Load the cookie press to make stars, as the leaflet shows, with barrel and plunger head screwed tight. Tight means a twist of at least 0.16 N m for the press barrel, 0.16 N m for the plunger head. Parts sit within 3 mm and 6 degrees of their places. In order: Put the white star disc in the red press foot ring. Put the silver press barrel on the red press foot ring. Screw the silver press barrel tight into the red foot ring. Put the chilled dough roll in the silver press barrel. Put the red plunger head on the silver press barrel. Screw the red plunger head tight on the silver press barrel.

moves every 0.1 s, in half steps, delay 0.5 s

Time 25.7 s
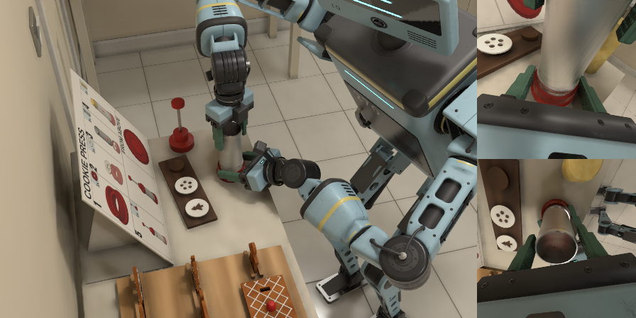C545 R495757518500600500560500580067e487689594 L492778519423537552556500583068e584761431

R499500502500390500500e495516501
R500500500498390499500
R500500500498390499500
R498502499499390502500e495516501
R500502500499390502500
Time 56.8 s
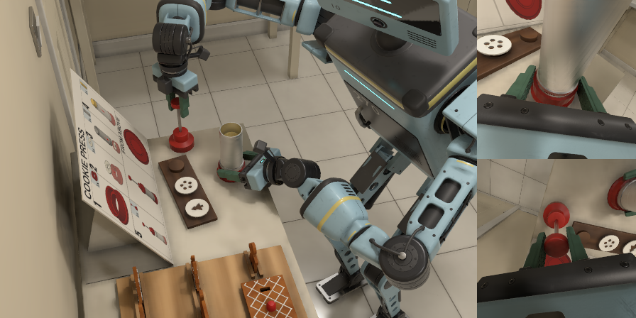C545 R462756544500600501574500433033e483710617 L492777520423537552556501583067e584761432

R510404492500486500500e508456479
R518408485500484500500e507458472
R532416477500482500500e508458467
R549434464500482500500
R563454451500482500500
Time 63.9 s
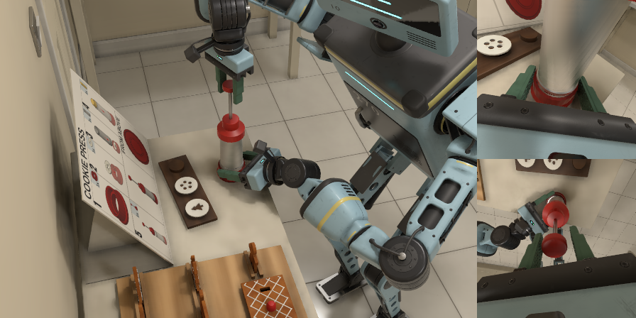C545 R495724519500600500422500563044e489685594 L492777520423537552556501583067e584761431

R500500500499390502500
R500502500498390499500
R500500500500390500500e494516494
R500500500500390500500
R500500500499392502500e496512495
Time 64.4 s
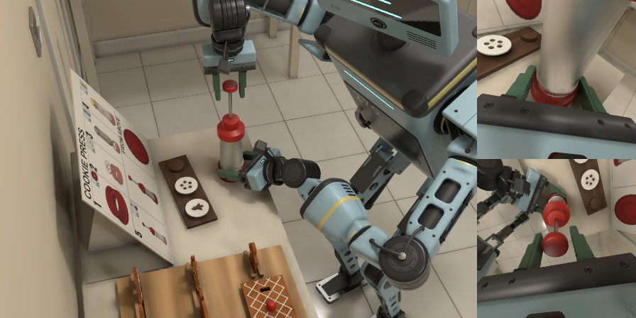C545 R495724519500600500406500466044e486691592 L492777520423536552556501583067e584761431

R498502499498394499500e501498503
R500500500500392500500
R500498500500412500500
R500500500500454500500
hold
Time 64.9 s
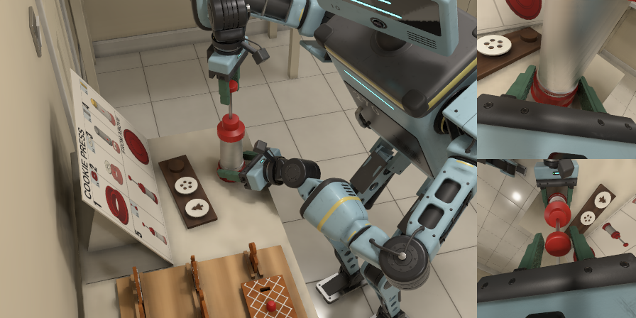C545 R495724519500600500480500402044e484696590 L492777520423537552556501583067e584761431

R500500500500498500500
R500500500500500500481
hold
hold
hold
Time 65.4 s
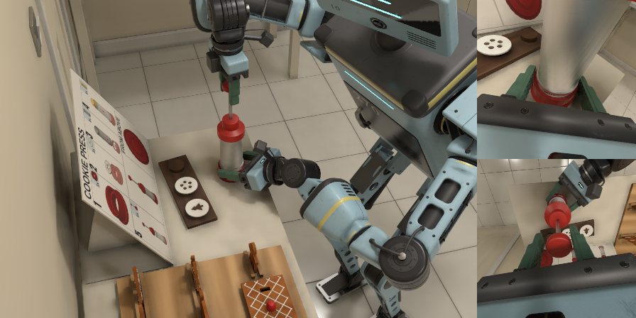C545 R495724519500600500539500408044e484697590 L492777520423537552556501583067e584761431

R500500500500520500500e505484508
R500500500500564500500
R500500500500598500490e509474512
R500500500500608500500
R500500500500610500500
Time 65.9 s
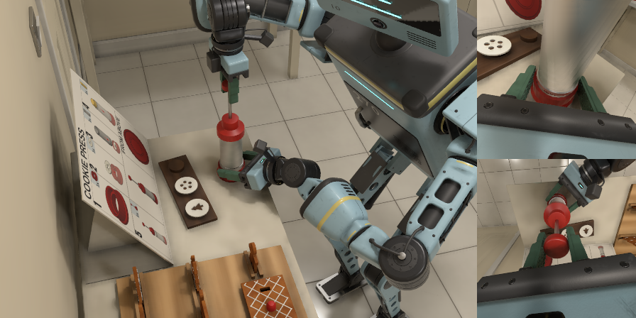C545 R495724518500600500539500408033e484697590 L492777520423537552556501583067e584761431

R500500500502610501500e509476508
R500500500502610501500
R500500500502610501500
R500500500500610500500e511478509
R500500500500610500500
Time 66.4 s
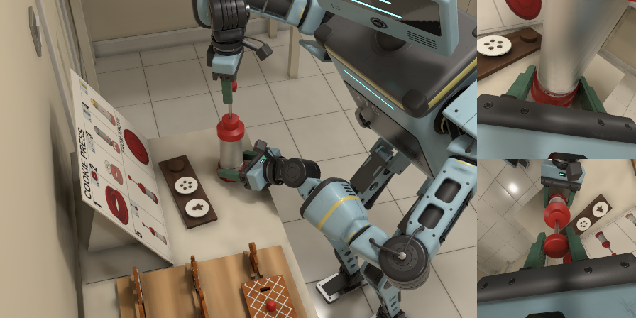C545 R495724518500600500459500409033e486691592 L492777520423537552556501583067e584761431

R500500500502610501500
R500500500503610499500e515474506
R500500500503610499500
R502500501502612501500
R502500501502610501500
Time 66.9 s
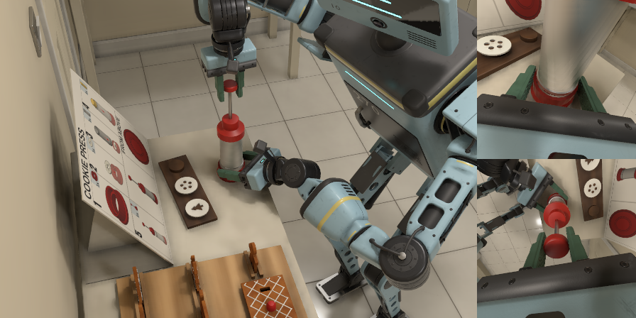C545 R495724518500600500401500487033e489685594 L492777520423536552556501583067e584761431

R500500500502610501500e519470504
R500500500503610499500
R500500500503610499500
R500500500503610499500e521472501
R501500503503608499500
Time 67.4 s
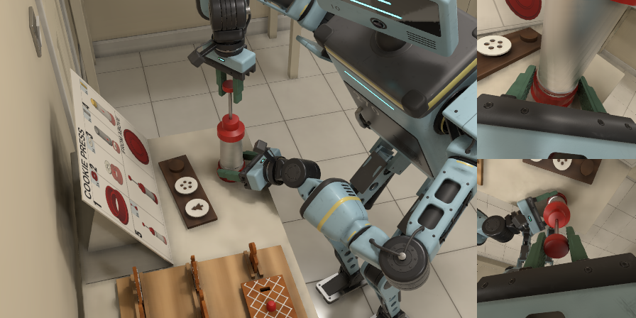C545 R495724518500600500438501578033e492679595 L492777520423536552556501583067e584762431

R501500503503602499500e508490498
R501500503503592499500e487516495
R499500502504574498500e478528494
R499500502501542498500
hold
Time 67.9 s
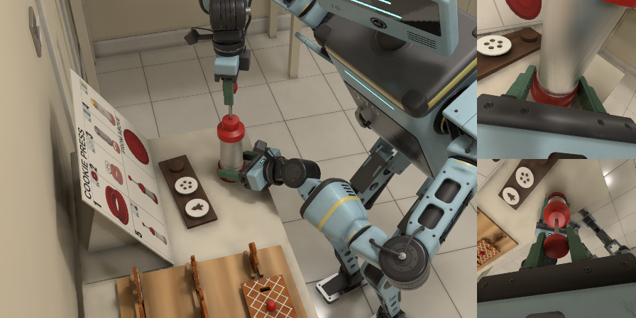C545 R495724518500600499534501594033e497672596 L492777520423536552556501583067e584761431

hold
R500500500
R500500500500504500533 L499502497501496498523
hold
R500500500 L500500500
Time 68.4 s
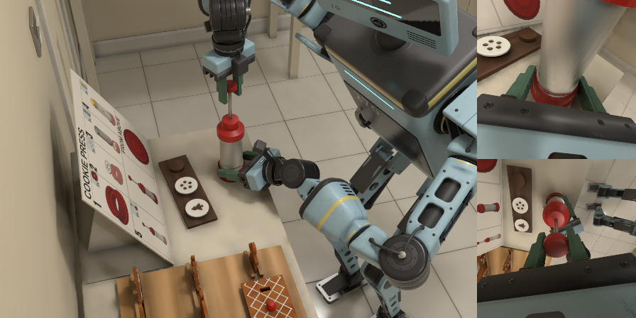C545 R495724519500600500575500567033e495675596 L492777520423537553557501582067e583760431

hold
hold
hold
R500490500e496506495 L508496495
R500468500e493510491 L526486483
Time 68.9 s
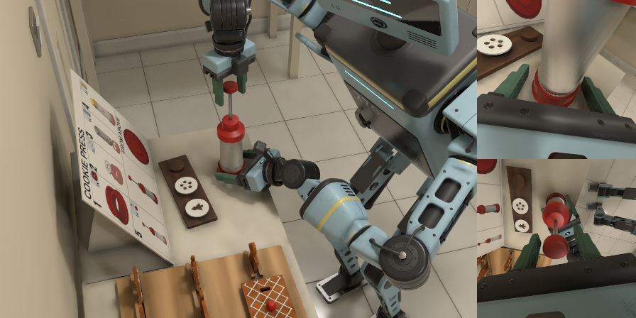C545 R495724519500600500575500566066e495675596 L492778519423537552556501583090e584761431

R497450505499500502505 L546476469500500500505
R495444516493500508500 L563462456
R492450530485500514514e501502549 L566458455500500500505e558468448
R486472543477500519500e488526572 L555462465e548466458
R482494550473500521515e485540584 L536474479e532476473
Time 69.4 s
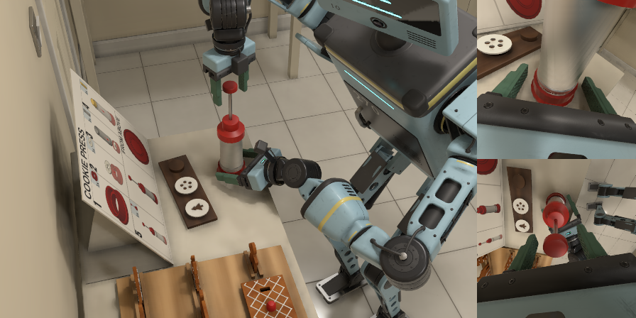C545 R495721519500600500576500565066e494676596 L495777518423537552556501583090e586761430

R482500550474502524500e489546586 L515488490
R483498548474502524508e493550582
R483498548474500524500e499554581 L500500500
R485498545476500521505e503552574
R488498537481500517500e504544556
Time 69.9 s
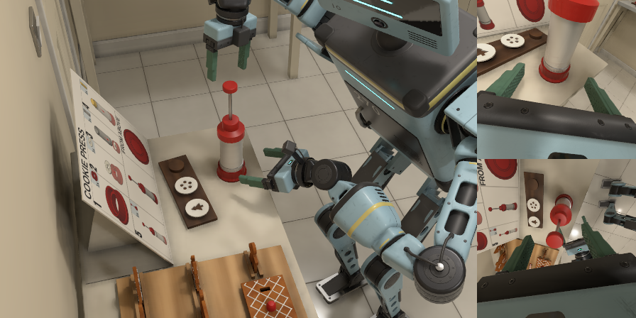C545 R492712527487598484574521564088e493680610 L509767508423537552556500583100e598754419

R493498524488500512500e504528537
Re503510515
R499500502
R500500500500500500500
hold
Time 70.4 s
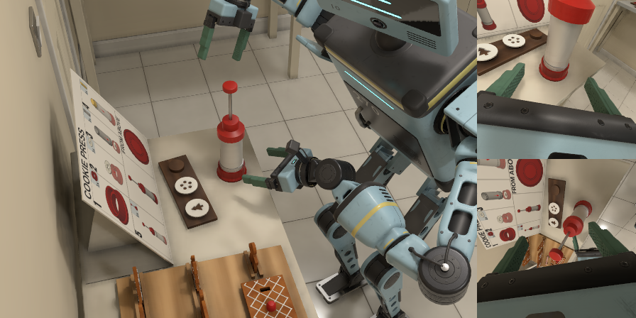C545 R488711539467587463567549555101e493693629 L510767508423537552556501583100e599754418

hold
hold
hold
hold
hold
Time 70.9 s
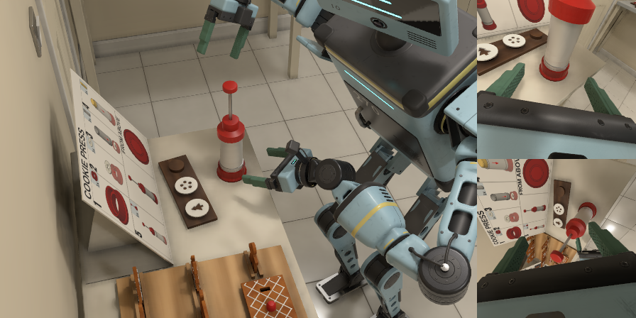C545 R488711540465585461566552554101e493694632 L510767508423537552556500583100e599754418

hold
hold
hold
hold
hold
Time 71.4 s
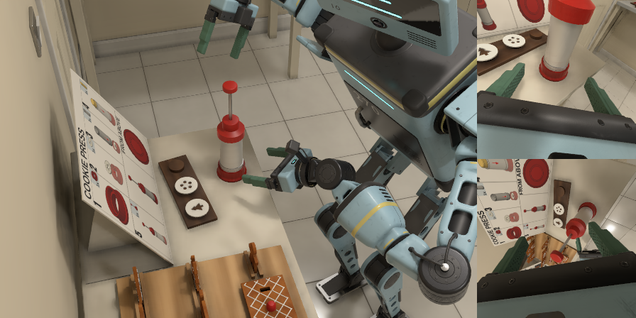C545 R488711540465585461566552554101e493694632 L510767508423537552556500583100e599754418

hold
hold
hold
hold
hold
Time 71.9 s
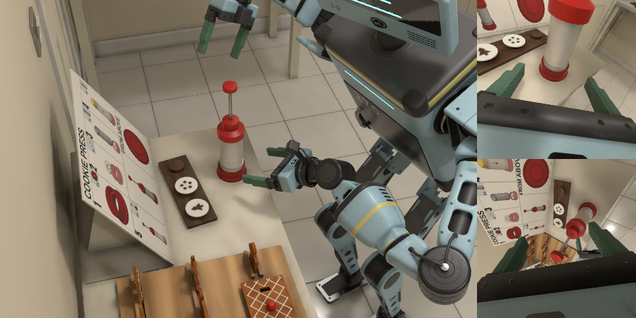C545 R488711540465585461566552554101e493694632 L510767508423537552556500583100e599754418

done
